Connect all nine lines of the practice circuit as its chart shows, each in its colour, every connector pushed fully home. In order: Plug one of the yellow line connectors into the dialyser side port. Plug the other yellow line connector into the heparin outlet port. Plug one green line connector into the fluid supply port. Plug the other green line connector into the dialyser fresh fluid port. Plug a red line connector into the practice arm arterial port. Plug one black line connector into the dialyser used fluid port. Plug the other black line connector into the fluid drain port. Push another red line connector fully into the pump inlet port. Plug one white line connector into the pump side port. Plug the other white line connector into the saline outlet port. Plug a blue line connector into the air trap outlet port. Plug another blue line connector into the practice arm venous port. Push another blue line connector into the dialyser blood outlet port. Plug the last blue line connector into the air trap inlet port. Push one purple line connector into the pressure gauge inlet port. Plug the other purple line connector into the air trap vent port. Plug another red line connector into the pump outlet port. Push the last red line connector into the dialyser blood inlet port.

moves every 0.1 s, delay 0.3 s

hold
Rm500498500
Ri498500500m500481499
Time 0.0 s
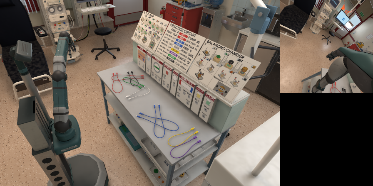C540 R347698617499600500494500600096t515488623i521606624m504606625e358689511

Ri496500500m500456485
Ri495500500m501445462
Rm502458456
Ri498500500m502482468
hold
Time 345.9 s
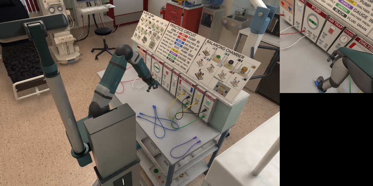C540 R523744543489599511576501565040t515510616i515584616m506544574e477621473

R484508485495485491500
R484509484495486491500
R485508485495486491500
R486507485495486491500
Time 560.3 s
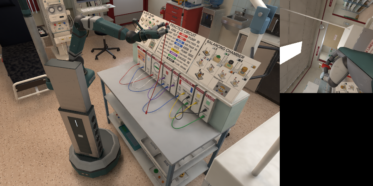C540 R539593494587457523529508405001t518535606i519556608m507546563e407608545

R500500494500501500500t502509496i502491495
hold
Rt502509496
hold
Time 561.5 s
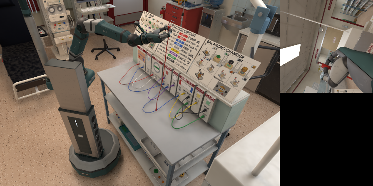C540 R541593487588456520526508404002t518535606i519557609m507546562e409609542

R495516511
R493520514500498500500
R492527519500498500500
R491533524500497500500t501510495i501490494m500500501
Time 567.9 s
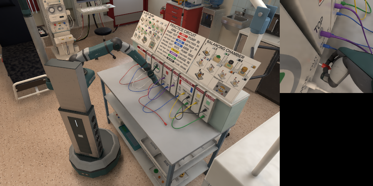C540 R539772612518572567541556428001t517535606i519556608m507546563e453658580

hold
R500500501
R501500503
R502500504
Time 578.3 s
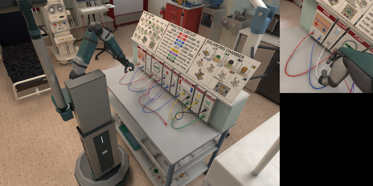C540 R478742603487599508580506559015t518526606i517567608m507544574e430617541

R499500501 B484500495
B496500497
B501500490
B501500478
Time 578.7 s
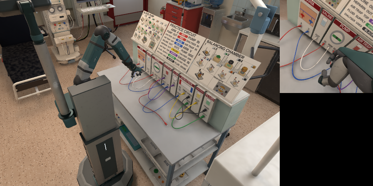C540 R490742589487599509583506556015t518526606i517567608m507544574e440617529

B500500466
B500500455
R500500500 B500500445
R500500500 B500500437
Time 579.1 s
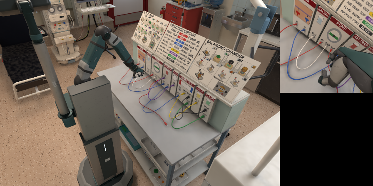C540 R496742585488599509586506551015t518526606i517567608m507544574e442617527

R501500499 B500500431
B500500426
R500500500 B500500422
B500500420
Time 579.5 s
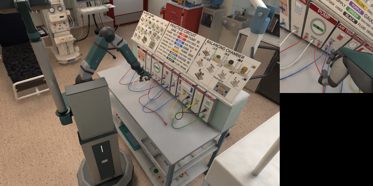C540 R516742565490599512595506532015t518526606i517567608m507544574e451617521

B500500420
B500500422
B500500426
B500500431
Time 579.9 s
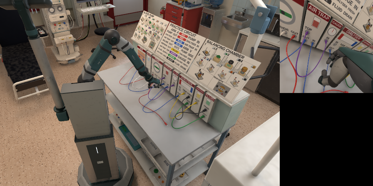C540 R532742542492599513599506512015t518526606i517567608m507544574e459617511

B500500439
B500500447
B500500457
B500500467
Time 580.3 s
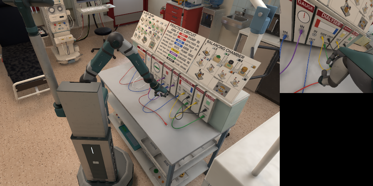C540 R542742516495599515599506491015t518526606i517567608m507544574e465617501

R500500500 B500500478
R500500501 B500500490
hold
hold
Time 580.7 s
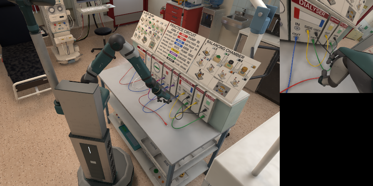C540 R545742502497599515598506480015t518526606i517567608m507544574e466617495

hold
R502506494496495499500 B500500500
R505512488491490498500
R507515484489487498500
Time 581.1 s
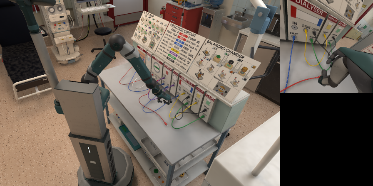C540 R545742502497599515598506480015t518526606i517567608m507544574e467617495

R508515483489487498500
R507516482488487497500
R507517482488487497500
R506520483488487498500
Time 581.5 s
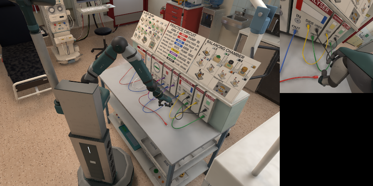C540 R548749495499600498600501499015t518526606i517567608m507544574e471621493

R505525484488487498500
R504534484488488498500
R503541485490490498500
R502542491494494499500
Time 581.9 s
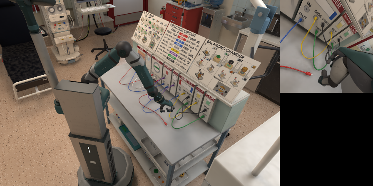C540 R551757488504598483599499516015t518526606i517567608m507544574e478628491

R501539497497497499500
R500532501
R499524502
R499513501
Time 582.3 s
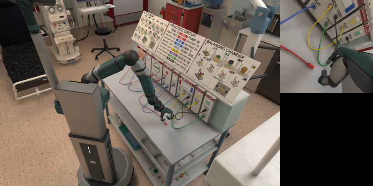C540 R552774483507596474596500527015t518526606i517567608m507544574e488641489

hold
hold
hold
hold
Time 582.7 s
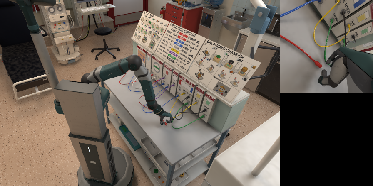C540 R552781484508596474596499527015t518526606i517567608m507544574e491646489

R499505505500499500500
R498510509500498500500
R498513508
R499513505500499500500
R500511502
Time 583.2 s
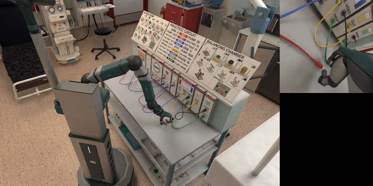C540 R551783486508596474596500528015t518526606i517567608m507544574e492648490

R500508501
hold
hold
R499502501t500504501i500496501
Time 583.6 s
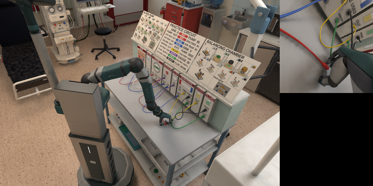C540 R551787487508596474596499529014t518526606i517567607m507544574e494652490

R500503502
Rt500504500i501495500
Rt500503500i500495501
hold
Rt500502500i500496501
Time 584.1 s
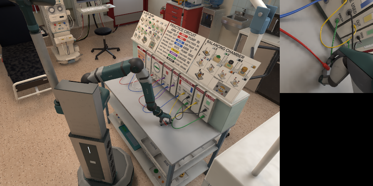C540 R551787487509596474596499529009t517530607i518563607m507544574e494652491

Rt500502500i500496501
Rt500503500i500496501
Rt500500499i500499500
R498503500t501503498i501497498m500500498
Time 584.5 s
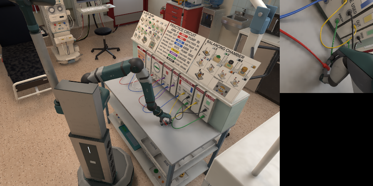C540 R551787488509596474596499529005t517532606i518559607m507544574e494652491

Rt501506497i501495497m500500497
Rt501507497i501494497m500500497
Rt501507497i501493497m500500497
Rm500500497
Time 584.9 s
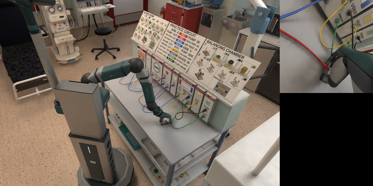C540 R551787488509596474596499529003t518533606i519558607m507544573e494652491

Rm500500497
Rt500506498m500500497
hold
R499503499499499500500m500500497
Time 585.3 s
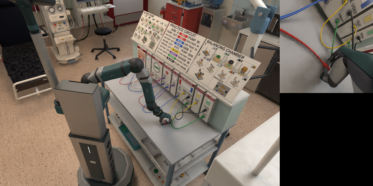C540 R551787488509596474596499529001t518535605i519558607m507544569e494652491

R499503499496495500500
R500503499493492499500m500500497
R500504499491489498500
R500504499489488496500
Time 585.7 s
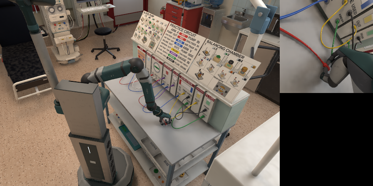C540 R551787488510596472595499532002t518535605i519558607m507544566e494652491

R499504499489488495500m500501498
R499504500488488495500
R499504499488488494500
R499504499488489494500
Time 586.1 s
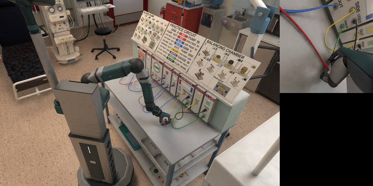C540 R552787487521590462588499547001t518535605i519558606m507544564e494653492

R499504499489490494500
R499504499491492494500
R499504499494495496500
hold
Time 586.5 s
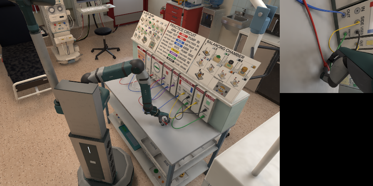C540 R552787487538579452579500561002t518535605i519558606m507545562e495656493

hold
Rt500507498i502491496m500500501
Rt501513494i503485492
Rt502516492i504483490
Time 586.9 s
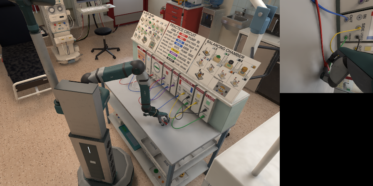C540 R553787487542576450577500564002t518535605i519558607m507545562e496657493

Rt502517491i504482489
Ri504482489
hold
Rm500500499
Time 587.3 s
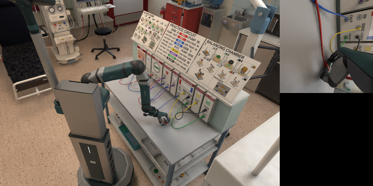C540 R553787487542576450577500564001t518535605i519557607m507545563e496657493

R497500498499499498500
R495495497497499495500
R493486497495497491500
R491477498493496488500t502516492i504484489
R490470502491494488500t501512494i503486491
R490464506488492489500t501514493i503485490
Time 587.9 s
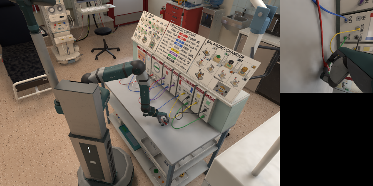C540 R551784486548571449576497565001t518535605i519557607m507545562e496657493

R490461511486490492500t502516492i504483489
R490460515486489495500t502517491i504482488
R494462517485489498500
R497466519485489500500
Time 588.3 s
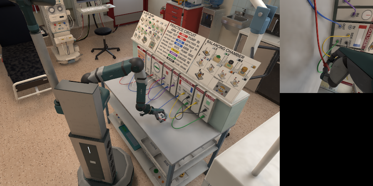C540 R548771488562556445569496573001t518535605i519557607m507545562e492649495

R502471522486488501500
R504475525486488502500t502515492i504484488
R505478527487487504500t501511495i503487491
R505481528487487506500t500507497i502490494m500501499
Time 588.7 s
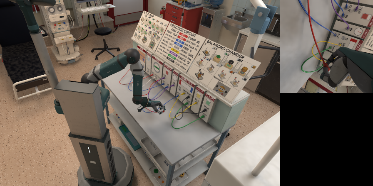C540 R546755496572543446555511583001t518535605i519557607m507545562e485636500

R506484530488487506500
R508487531488487506500t501510496i503489493
R510490531488487507500t501512494i503487491m500499501
R512492530488488508500t501514493i501485489
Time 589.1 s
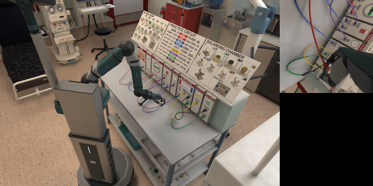C540 R548746507579537452538531587002t518535606i519557608m507546562e476627505

R513493528489488508500t503516492i498485489
R514494528489488508500t504517491i502483487
R516499529489488508500
R519504529489488509500
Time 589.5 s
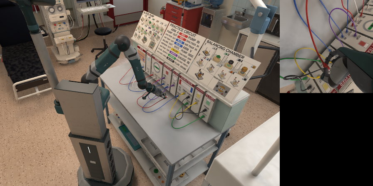C540 R554741521584538462515551584001t516535605i520556607m507545562e472623509

R521509530489488510500i504483488
R522511530490488511500
R525514529490490512500
R528516528491491513500
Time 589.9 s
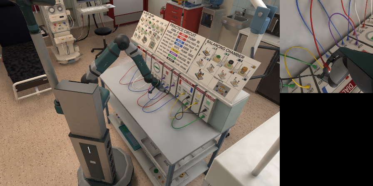C540 R561742532585542469496564577001t518535605i519556607m507545563e474626514

R528516526492493514500
R525514522493496514500
R519511517495498512500
R514509512497499509500
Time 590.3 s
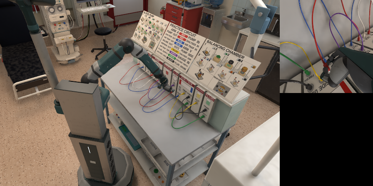C540 R572749544581553475473571565001t518535605i519556607m507545563e482638520

R508505507498499505500
Rt502515493i504484489
Rt501511496i503487492m500501499
Rt501507498i502491494
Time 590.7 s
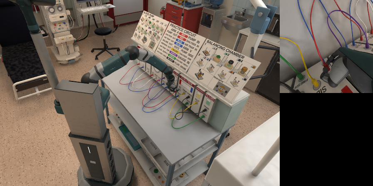C540 R579754550572564473460570559001t518535605i519556607m507545563e487650524

R500500500t501506498
R501501502
R503501504t501507497m500500501
R504500505500499500500
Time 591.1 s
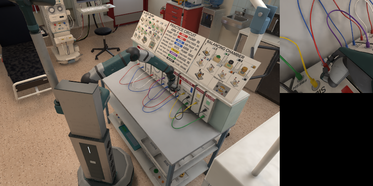C540 R579754550572564473459570558002t518534606i519556607m507546562e487650524

R504500504
R503501503
R503500503
R503500503
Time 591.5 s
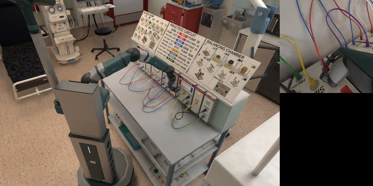C540 R581754552572564473459570558002t518534606i519556607m507546562e488652524

R503500503
Rt500509496m500499500
hold
Rt499511495i502489493
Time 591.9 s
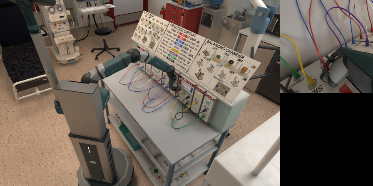C540 R582754553572564474458570558003t519534607i519556607m507546563e489654525

Rt500513494i503487492
Rt500515492i502486490
R500501501500500500500t500517491i501485489
Rt501519490i504483488
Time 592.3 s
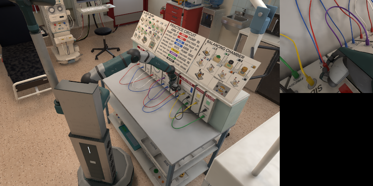C540 R582754554572564474459570558002t519534606i521556607m507545563e489654525

Ri504483488
hold
hold
R501498502
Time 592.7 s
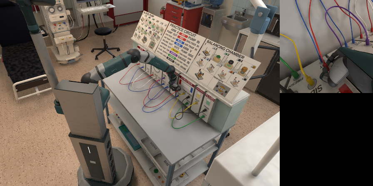C540 R582754554572564474459570558001t519534606i519556607m507545563e489654525

R500497503
R499496504
R501496505
R503496505
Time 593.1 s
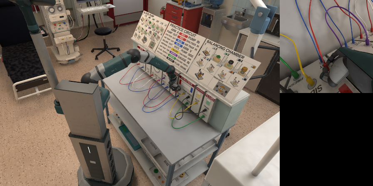C540 R582754554572564474459570558001t519534606i519556607m507545563e488654525

R505496504
R507496504
R508496505
R509496506
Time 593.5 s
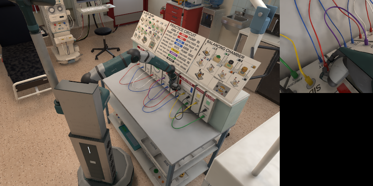C540 R582754555571565474458570558001t520535606i519556607m507545563e489654525

Rt500518489i504483489
R501501501500500500500
hold
hold
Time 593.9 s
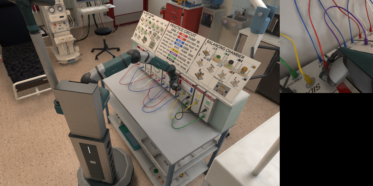C540 R583754555571565474458570558001t522535606i519556607m507545563e489656526

hold
hold
hold
R502500500
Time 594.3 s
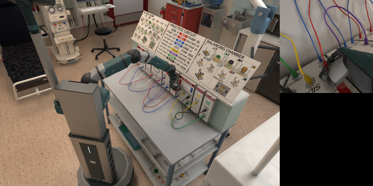C540 R583754555571565474458570558001t522535606i519556608m507545563e489655526

R503500499
R503499499
R504499499
R504499499
hold
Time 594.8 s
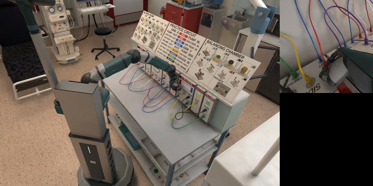C540 R583754555571565473458570558000t521535606i519557608m507545563e489655526

hold
hold
R504498501
R506498502
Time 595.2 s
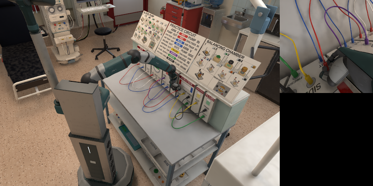C540 R583754554571565473458570558000t521536605i519557608m507545563e489655525

R507498502
R508498502
R509498503
R509498503
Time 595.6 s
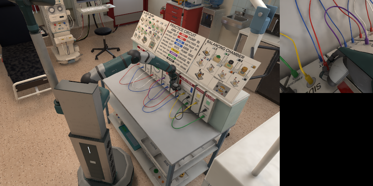C540 R583754554571565473457570557000t521536605i518557608m507545563e489656525

R510498504
hold
hold
R509498503
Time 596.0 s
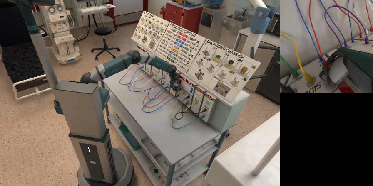C540 R584754554571565473457570557000t522536604i519557607m507545563e490657526

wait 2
R509497503
hold
R509496503
R509495503
R509495503
R508495503
hold
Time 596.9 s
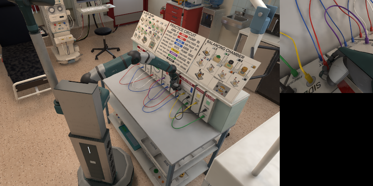C540 R584753555571565474457570557000t522536604i518557608m507545563e490657526

hold
R506497502t499508496i502490495
R505498501t501500500i500499500
R503499501t500498500i500502500
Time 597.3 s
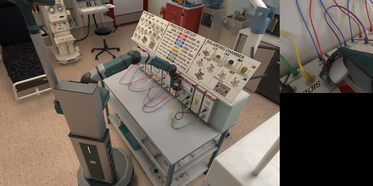C540 R584753555571565474457570557000t522536605i518557608m506545563e490657526

R502500500t500496502i499504500
R500501499t498492500i499509499m500500502
R498502497t496492500i499509499m500497505
R496502496t496495501i499505500m500500508
